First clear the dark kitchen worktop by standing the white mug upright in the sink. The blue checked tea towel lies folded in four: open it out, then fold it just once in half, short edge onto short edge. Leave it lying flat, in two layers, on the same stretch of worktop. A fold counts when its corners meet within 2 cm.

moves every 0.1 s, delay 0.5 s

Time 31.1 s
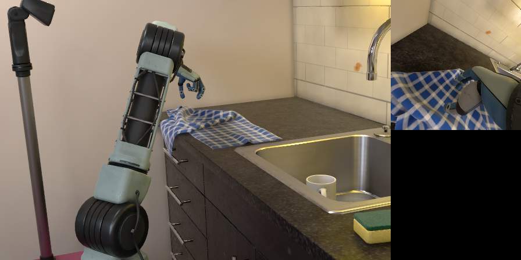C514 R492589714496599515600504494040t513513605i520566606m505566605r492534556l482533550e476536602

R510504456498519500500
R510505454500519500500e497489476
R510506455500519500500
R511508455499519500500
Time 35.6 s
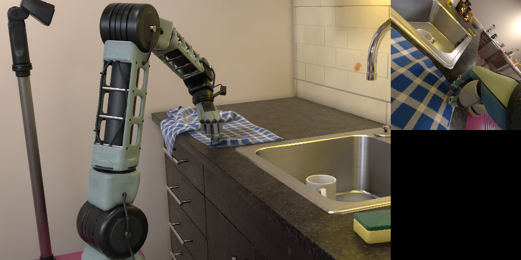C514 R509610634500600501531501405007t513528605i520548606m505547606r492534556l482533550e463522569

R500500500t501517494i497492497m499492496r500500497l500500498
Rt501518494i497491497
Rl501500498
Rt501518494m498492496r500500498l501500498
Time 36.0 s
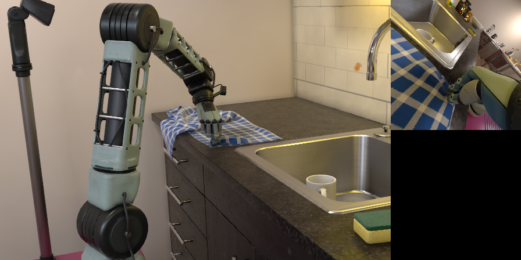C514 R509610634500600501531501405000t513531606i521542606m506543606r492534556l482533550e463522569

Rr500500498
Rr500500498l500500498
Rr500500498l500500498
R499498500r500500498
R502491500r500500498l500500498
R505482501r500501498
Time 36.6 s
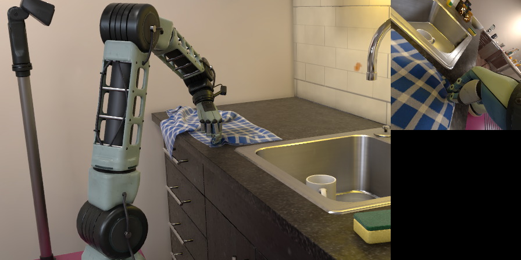C514 R510610634500600501531501405000t513532606i522541605m507543606r492534551l483533546e463522569

R507478502l500501499
R507479502
R504487501r500501499
Rl500501499
hold
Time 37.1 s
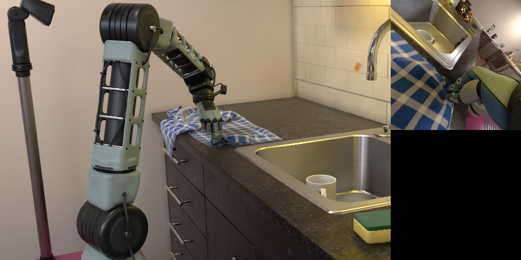C514 R511607634500600501531501405000t513532606i522541605m506543606r492533549l482533544e463522568

Rr499501499
hold
R498500499
R495507498r500501500
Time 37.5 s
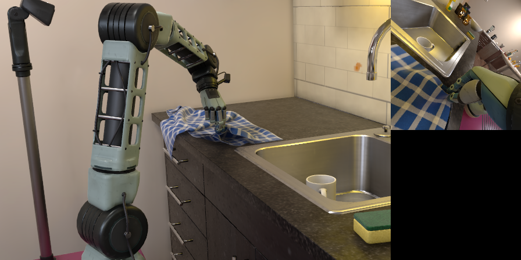C514 R513601635500600501531501405000t513532606i522541605m506543606r492535548l482534543e463522568

R493515496
R491519495
R491518496
R494511497t501511496i498498499m499497497r500500501l500500501
Rt500499498i499507500m499506498r500499503l501499503
Rt500491499i499513501m499513499r500497506l501498506
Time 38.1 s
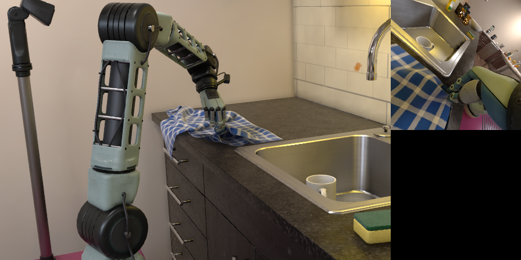C514 R512603635500600501531501405000t513532606i522541605m506543606r491536547l482535543e463522568

Rt500489499i499513500m499512499r500498506l500499504
Ri499511500
Rt500496500i500505499m500503500r500500503l500500501
Ri500502500l500500501
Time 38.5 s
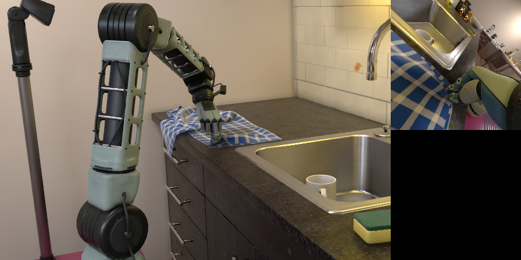C514 R509609633500600501531501405000t513532606i521541605m506543606r491536547l482535543e462522568

Rl500500501
Rl500500501
hold
hold
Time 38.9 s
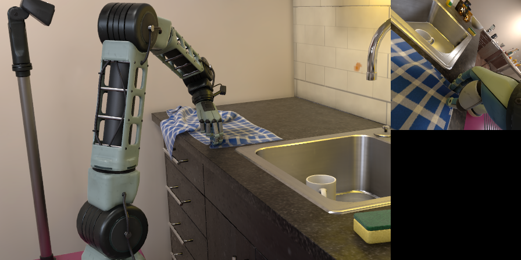C514 R509610633500600501531501405022t512522604i520556605m505557605r492534554l482534548e462522568

hold
R500500500
R500501500
R500501500
R500501500t500498500i500502500m500502500
hold
R499500499t500496500i500505500m500504500
Rt500495500i500506500
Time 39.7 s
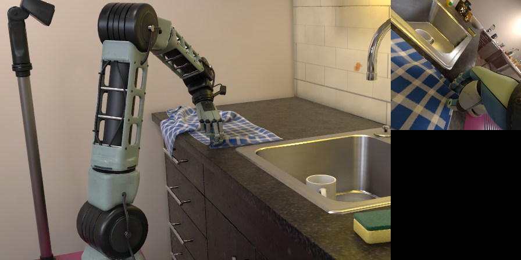C514 R509610633500600501531501405023t513522604i520557605m505557605r492534555l482533549e463522568

Rm500503501
Rt500497500i500504500
Rt501495500i500506500m500504500
R500500499m500504500
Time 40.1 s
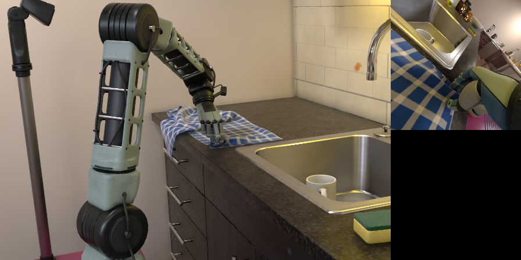C514 R510610633500600501531501405025t512521604i520557605m505558605r492534555l482533549e463522568

Rt501493500i500507500m500507500
hold
R499500498t500493500i500507500m500507500
Rm500506501
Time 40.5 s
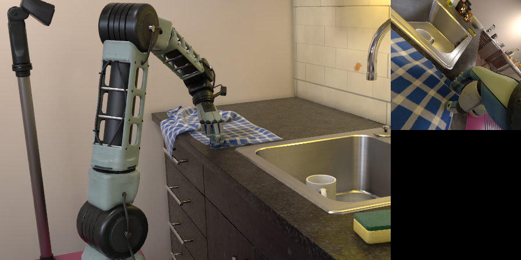C514 R510610633500600501531501405033t512516604i520562605m505561605r492534555l482533549e463522568

hold
Ri501501500
Rt500505500i500498500m500499500
Rt500513499i500494500m500495499r500500498l501500499
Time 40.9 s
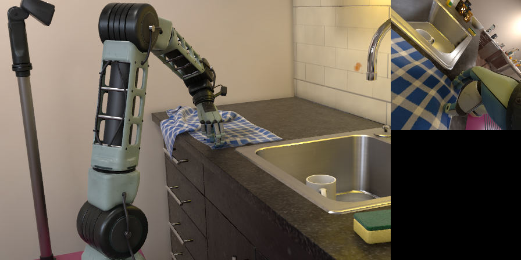C514 R510610633500600501531501405045t513510604i520569605m505567605r492534555l482533549e463522568

Rt501519498i499490500m500492499l501500498
Rt501517498i499490500m500491499r500500497
Rt500509499i500493500l500500498
Rt500502500i500495500m500496500r500500498l500500498
Rt499499501r500500498
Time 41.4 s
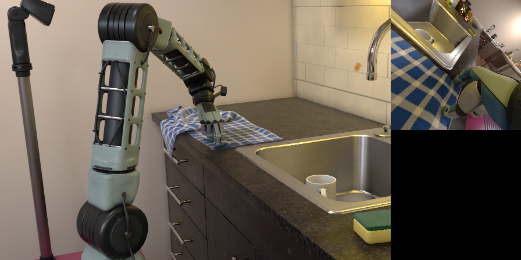C514 R510610633500600501531501405049t513509604i520572605m505569605r492534555l482533549e462522568

Rt499498501r500500498l500500498
Rt499498501m500499501r500501499l500501499
Rl500500501
Rt500498500r500501501
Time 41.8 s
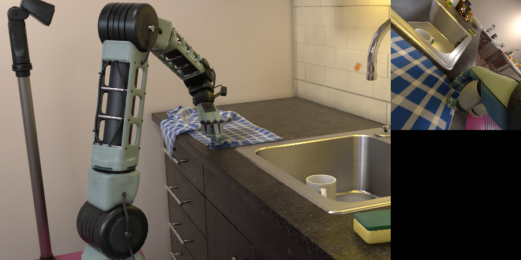C514 R510610633500600501531501405023t514525603i519562605m505560604r492534552l482533547e462522568

Rr500500502l500499502
hold
Rr500500502l501500502
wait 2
Rr500500501l500500501
Rt500501500i500498500m500499500
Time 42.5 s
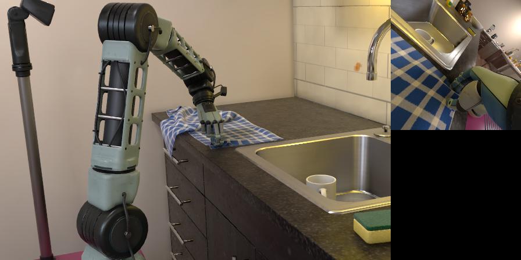C514 R510610633500600501531501405024t513522604i519560605m505558605r492534553l482533548e462522568

R500499499t500506499i500496499m500497499r500500499l500500499
R500498499t501510498i500494499m500495499r500500498l500500498
R500498498i500495499
R500498497t501506498i500496499m500496499r500500498l500500498
R500499497t500504499i500497500m500497499r500500498
R500499497r500500498l501501498
R500499497t500502500i500498500m500498500r500500498
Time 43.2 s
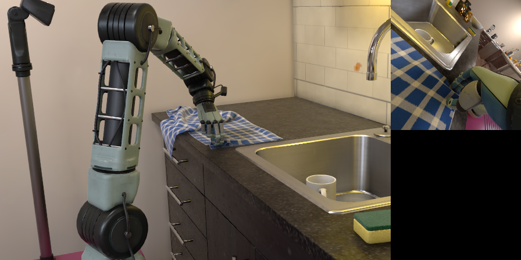C514 R510610632500600501531501405016t513527603i519557604m505555604r492534553l482533548e462522568

R500499497t500503500i500498500r500500498l500501498
R500499497i500498500m500498500r500500498
R500499496t500503500i500498500m500498500r500501498l500500498
R500499496i500497500m500497500l500501499
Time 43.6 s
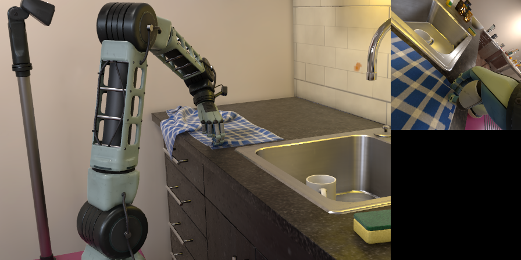C514 R510610631500600501531501405006t514533601i519552604m505551603r492534551l482534546e462522567

R500499497t500503499
Rt500504499i500497500m500497500r499501499
Ri499497499
Rt500505499m500497499
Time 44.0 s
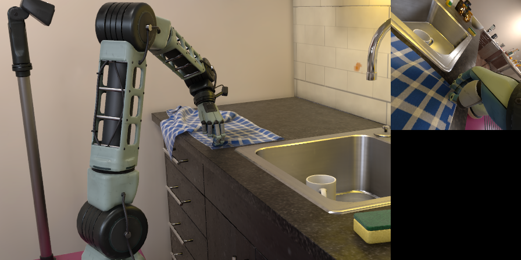C514 R511610630500600501531501405002t514535602i519550604m505549603r492535548l482534543e461521566

Ri499497499
hold
Rt500506498i500496499m499497499
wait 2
Rm500496499
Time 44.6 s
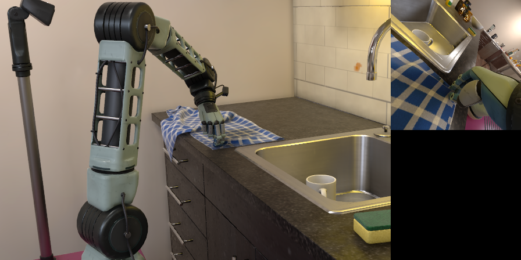C514 R511610629500600501531501405000t514536603i519548605m505547604r491536547l482535543e461521566

hold
hold
Rt500507498i499496499
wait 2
R501494500i500495498m500496498
R504486502t500507497
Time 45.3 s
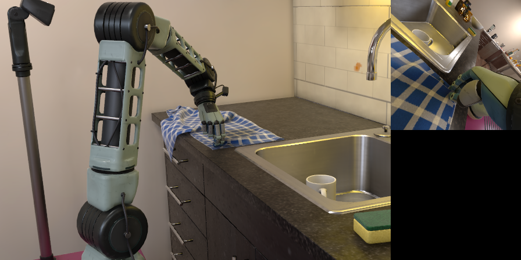C514 R511610629500600501531501405000t514536603i519548605m505546605r491536547l482535543e461521566

R506480503
R506478503
R504482502
R502491501
R500498500
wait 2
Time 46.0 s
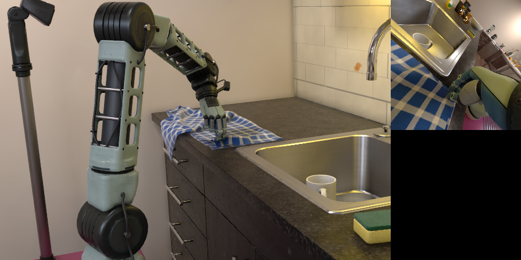C514 R513604630500600501531501405000t514536603i520547604m505546605r491536547l482535543e460521565

hold
hold
R513481504500494500500
R527464508500488500500
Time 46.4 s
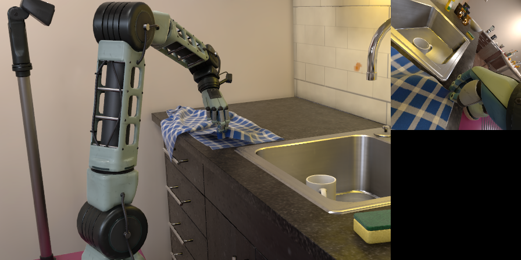C514 R514600631500600501531501405000t514536603i520547604m505546604r491536547l482535543e460521565

R534459509499486500500
R537462510499485499500
R539465511500485499500
R540467512500485499500
R541470512500485499500e521505507
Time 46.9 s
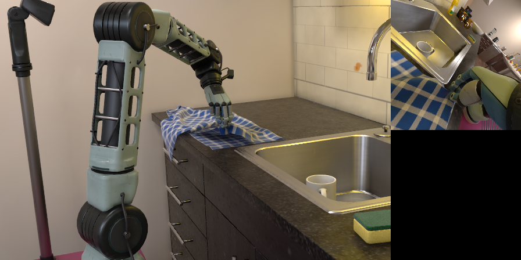C514 R520593633499600501539501408000t514536603i520547604m505546604r491536547l482535543e461521565

R542471512500485500500
R544474513500486500500
R544479514501486499500
R546494514501485499500
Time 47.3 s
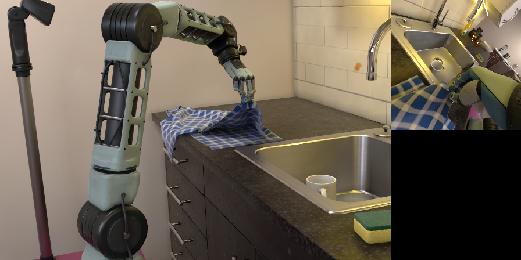C514 R537577638499600500559500419000t514536603i520547604m505546604r491536547l482535543e467523568

R546509514500485499500
R544521513500485499500
R543527513500485499500
R541529513500485499500
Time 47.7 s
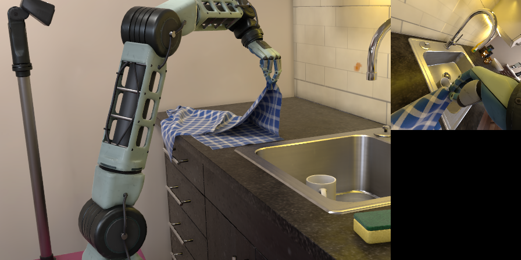C514 R557566644499600500575501434000t514536603i520547604m505546604r491536547l482535543e478526573

R539531513501486500500
R538533511501486500500e529516503
R538535511500485499500e530517502
R535535511500485499500
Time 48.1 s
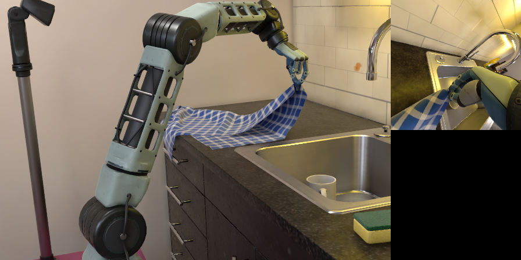C514 R577574651500600499588500453000t514536603i520547604m505546604r491536547l482535543e490532577

R533536511501486499500
R528532508501488500500
R521527506500490500500
R516524505500493499500
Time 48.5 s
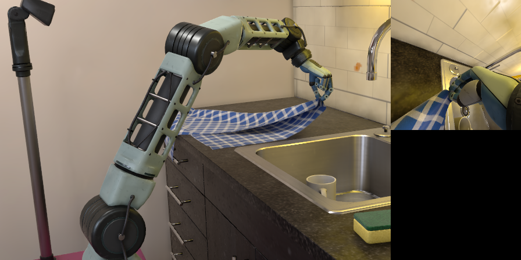C514 R595589656500600499597500474000t514536603i520547604m505546604r491536547l482535543e503539580

R513522504501496499500
R507513502
hold
R499499500500500500500
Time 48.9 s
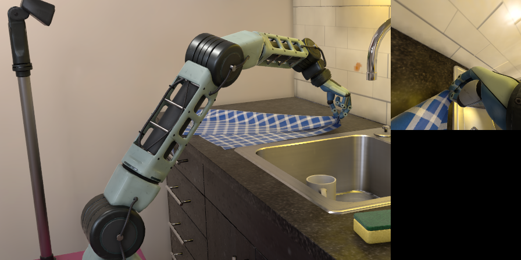C514 R607603660499600499600501492000t514536603i520547604m505546604r491536547l482535543e513546581

hold
hold
hold
Rt500501500i499500500m500501500r500500501l500499501
